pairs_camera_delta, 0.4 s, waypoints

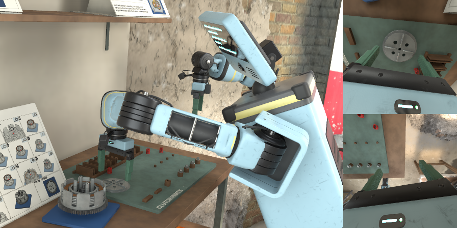R 107 -15 1843, -9 97 23, 23 -21 95, 100. L -186 190 1453, -9 97 24, -82 -20 53, 105. Base. Camera 602, 9 -97 -24

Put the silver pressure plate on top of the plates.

R: position x=+0 y=+0 z=+0 | L: position x=-2 y=+28 z=+9 rotation rx=+0.0 ry=+0.0 rz=+0.0 | base forward=+0 left=+0 turn_left=+0.0
